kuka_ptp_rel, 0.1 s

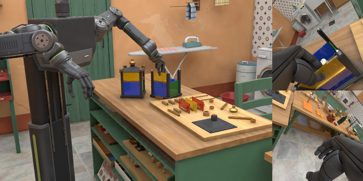R joints 112 96 -107 128 -97 59 -166, 416 -342 301, 0 0 -100, 94 34 0, 40, tips 13 13 104, 18 66 105, 3 66 106, -10 66 102, -23 68 92. L joints 56 115 -93 117 42 -58 110, 242 612 163, 0 0 -100, -15 -99 0, 2, tips 13 -31 104, 20 -45 106, 6 -46 105, -9 -36 47, -18 -35 42. Torso joints 861. Base. Camera 1060 -1078 572, -49 83 -26, 86 50 -3

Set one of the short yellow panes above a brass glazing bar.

R: GRIP(40.4)
L: PTP_REL {A1 0.06, A2 1.73, A3 1.91, A4 0.95, A5 1.98, A6 -0.66, A7 -2.13}
L: GRIP(5.5)
L: SET_thumb({thumb_x -0.1, thumb_y 1.8, thumb_z 0.0})
L: SET_index({index_x 0.1, index_y -1.4, index_z 0.1})
